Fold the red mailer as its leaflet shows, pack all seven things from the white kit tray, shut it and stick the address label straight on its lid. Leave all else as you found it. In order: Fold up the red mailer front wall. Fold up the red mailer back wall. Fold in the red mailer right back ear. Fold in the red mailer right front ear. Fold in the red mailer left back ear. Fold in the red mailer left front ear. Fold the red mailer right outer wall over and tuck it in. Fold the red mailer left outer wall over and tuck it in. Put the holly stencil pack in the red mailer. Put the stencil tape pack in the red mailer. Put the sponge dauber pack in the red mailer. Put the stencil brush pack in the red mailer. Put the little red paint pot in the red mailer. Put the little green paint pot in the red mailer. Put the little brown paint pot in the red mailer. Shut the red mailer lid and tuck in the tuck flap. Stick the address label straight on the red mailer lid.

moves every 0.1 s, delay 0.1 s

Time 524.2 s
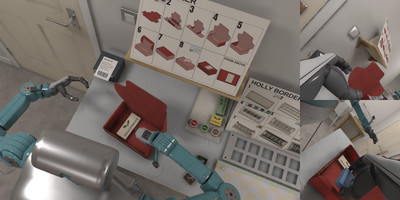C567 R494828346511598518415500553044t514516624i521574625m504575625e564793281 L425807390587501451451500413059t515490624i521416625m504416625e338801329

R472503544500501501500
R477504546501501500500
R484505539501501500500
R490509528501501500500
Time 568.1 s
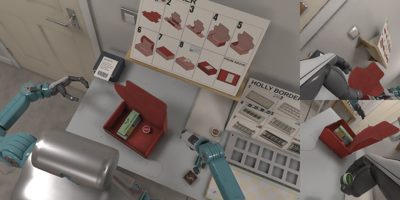C567 R541829338514598514430500572027t515525624i521566626m505567625e575774250 L425807390587501451451500413059t515490624i521416625m504416625e338801329

R468496479500493501500
R470498491499493501500
R467499503499493501500
R463499511500494500500e497524528
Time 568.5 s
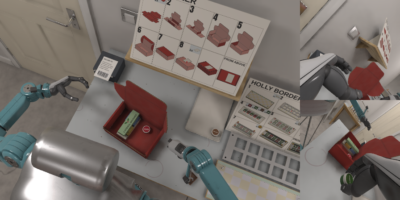C567 R527827331513598515423500564027t515525624i521566626m505567625e575772247 L425807390587501451451500413059t515490624i521416625m504416625e338801329

R459499515500495500500
R457500518500495500500
R457500520500495501500
R458501522500496500500
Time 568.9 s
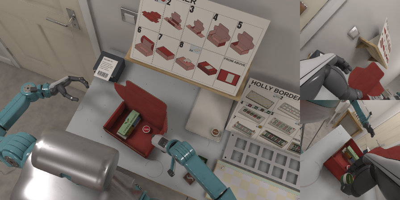C567 R510827338512598516419500558026t515525624i521566626m505567625e572784261 L425807390587501451451500413059t515490624i521416625m504416625e338801329

R459504526500498500500
R461509529
R470514525
R482519516
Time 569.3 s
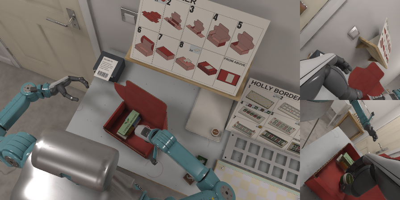C567 R493830349511598515417500556026t515525624i521566626m505567625e562796280 L425807390587501451451500413059t515490624i521416625m504416625e338801329

R493531507
R499540501
R500534499t503515497m500496499
R501520499t503516496
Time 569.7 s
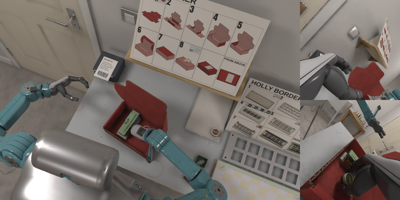C567 R490843352511598515417500556026t515525624i521566626m505567625e556802282 L425807390587501451451500413059t515490624i521416625m504416625e338801329

R500511500t502514497i499489497
R500507500t501511497i499491497m500497499
R500503500
Rt501514497i499490497
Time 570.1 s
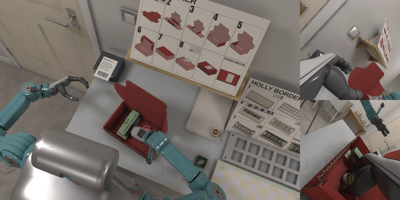C567 R490848352511598516417500556027t516524624i521566625m504566625e555804280 L425807390587501451451500413059t515490624i521416625m504416625e338801329

Rt502516496i499490497
Rt502517496i499489497m500497499
hold
Rt501509499i500494499m500498500
Rt500499500i501500500m501500500
Ri500501500m500501500
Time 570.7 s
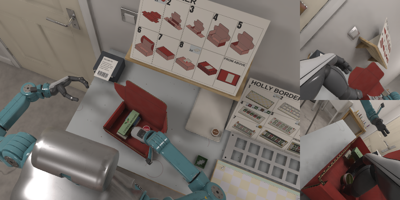C567 R490848352511598516417500556027t515524624i521566625m504566625e555804280 L425807390587501451451500413059t515490624i521416625m504416625e338801329

Rt500499500i500502500m500502500
Rt500498500i499502500m500503500
Rt500498500i500503500m500503500
Rt500495500i500509500m500506500
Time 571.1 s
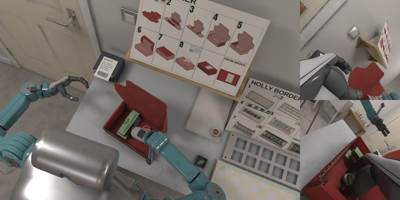C567 R490848351511598516417500556032t515521624i521568625m504569625e555804280 L425807390587501451451500413059t515490624i521416625m504416625e338801329

Rt500496500i500510500
Rt500498500i500510500m500504500
Ri501507500
R500490500
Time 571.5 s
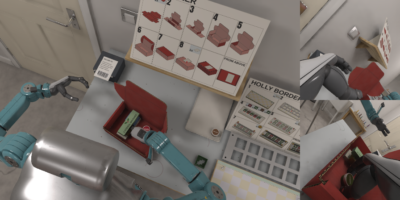C567 R490848351511598516417500556043t515518624i521577625m504574625e555804280 L425807390587501451451500413059t515490624i521416625m504416625e338801329

R501471500
R504458496i500498500
R507457488i500496500
R515468483
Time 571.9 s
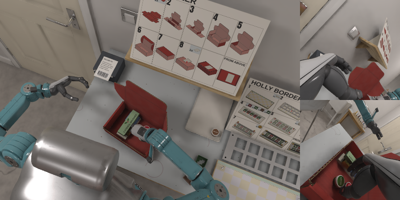C567 R491835350511598516417500556044t515518624i522579625m504575625e558800282 L425807390587501451451500413059t515490624i521416625m504416625e338801329

R524484481499501500500
R533495480499502500500
R539499478499502501500
R543500478499502501500
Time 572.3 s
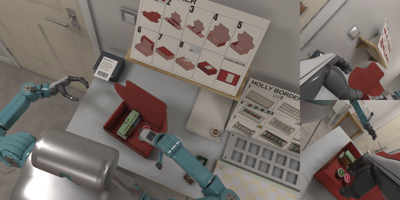C567 R502829342511598515418500557042t515518624i522576625m504575625e566793274 L425807390587501451451500413059t515490624i521416625m504416625e338801329

R546501478499502501500
R545501479499502501500
R542501480499502500500
R540501484498502500500
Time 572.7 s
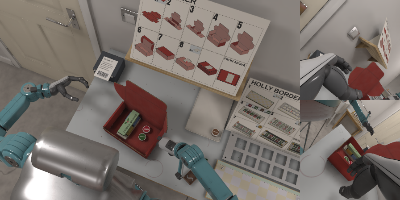C567 R521829333510599514420499560042t515518624i522576625m504575625e573780254 L425807390587501451451500413059t515490624i521416625m504416625e338801329

R538501489498503501500
R539502498498504501500
R542504508499504501500
R545505518499504501500
